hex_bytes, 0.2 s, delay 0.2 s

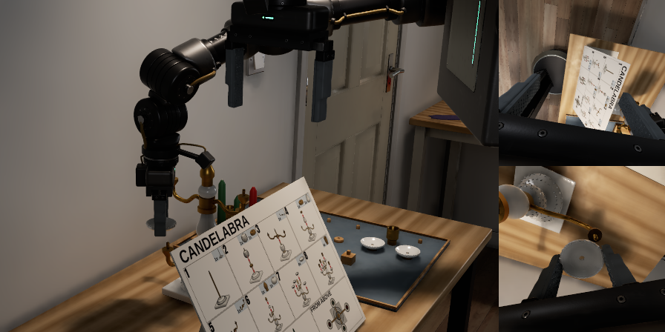R -150 523 1258, 0 100 0, 5 0 -100, 55. L 38 199 871, 0 100 0, -83 0 55, 110. Camera 1507, 1 31 95, 100 -3 0

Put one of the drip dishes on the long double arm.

81F8358108008008009B7800800800800800800000
